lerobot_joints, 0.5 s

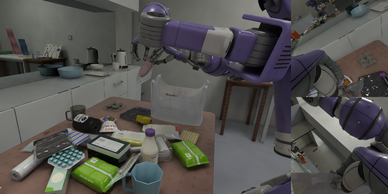R joints 87 -3 -76 99 -7 -38 50, 449 323 368, 56 64 -53, 11 58 81, 1, tips 16 35 126, 21 52 126, 4 50 126, -13 49 123. L joints 127 61 -86 100 66 -96 82, 548 338 370, 1 -11 -99, -69 -72 7, 15, tips 15 -31 124, 21 -62 125, 4 -61 125, -12 -62 122. Torso joints 446. Base. Camera -292 747 465, 84 -44 -31, -45 -89 4
{"right_j1.pos": 86.7, "right_j2.pos": -3.0, "right_j3.pos": -75.9, "right_j4.pos": 99.4, "right_j5.pos": -7.2, "right_j6.pos": -37.7, "right_j7.pos": 49.6, "right_grip.pos": 1, "right_thumb_x.pos": 16.3, "right_thumb_y.pos": 35.0, "right_thumb_z.pos": 125.5, "right_index_x.pos": 21.4, "right_index_y.pos": 52.0, "right_index_z.pos": 126.0, "right_middle_x.pos": 4.3, "right_middle_y.pos": 49.9, "right_middle_z.pos": 126.4, "right_ring_x.pos": -13.0, "right_ring_y.pos": 48.8, "right_ring_z.pos": 122.6, "left_j1.pos": 127.4, "left_j2.pos": 61.1, "left_j3.pos": -85.6, "left_j4.pos": 99.9, "left_j5.pos": 66.4, "left_j6.pos": -96.2, "left_j7.pos": 82.2, "left_grip.pos": 16, "left_thumb_x.pos": 14.9, "left_thumb_y.pos": -31.2, "left_thumb_z.pos": 124.3, "left_index_x.pos": 21.2, "left_index_y.pos": -61.5, "left_index_z.pos": 125.3, "left_middle_x.pos": 3.9, "left_middle_y.pos": -61.4, "left_middle_z.pos": 125.3, "left_ring_x.pos": -12.1, "left_ring_y.pos": -61.8, "left_ring_z.pos": 121.6, "t1.pos": 446.2, "forward.pos": 0.0, "left.pos": 0.0, "turn_left.pos": 0.0}

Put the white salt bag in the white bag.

{"right_j1.pos": 86.6, "right_j2.pos": -3.0, "right_j3.pos": -75.8, "right_j4.pos": 99.5, "right_j5.pos": -7.3, "right_j6.pos": -37.8, "right_j7.pos": 49.7, "right_grip.pos": 0, "right_thumb_x.pos": 17.3, "right_thumb_y.pos": 58.2, "right_thumb_z.pos": 117.4, "right_index_x.pos": 20.3, "right_index_y.pos": 40.4, "right_index_z.pos": 120.8, "right_middle_x.pos": 4.8, "right_middle_y.pos": 42.3, "right_middle_z.pos": 122.5, "right_ring_x.pos": -12.1, "right_ring_y.pos": 45.0, "right_ring_z.pos": 120.7, "left_j1.pos": 131.1, "left_j2.pos": 58.3, "left_j3.pos": -82.9, "left_j4.pos": 93.3, "left_j5.pos": 67.1, "left_j6.pos": -99.6, "left_j7.pos": 76.6, "left_grip.pos": 26, "left_thumb_x.pos": 15.0, "left_thumb_y.pos": -25.0, "left_thumb_z.pos": 124.4, "left_index_x.pos": 21.2, "left_index_y.pos": -68.5, "left_index_z.pos": 125.3, "left_middle_x.pos": 3.9, "left_middle_y.pos": -68.4, "left_middle_z.pos": 125.3, "left_ring_x.pos": -12.1, "left_ring_y.pos": -68.8, "left_ring_z.pos": 121.7, "t1.pos": 446.2, "forward.pos": 0.0, "left.pos": 0.0, "turn_left.pos": 0.0}
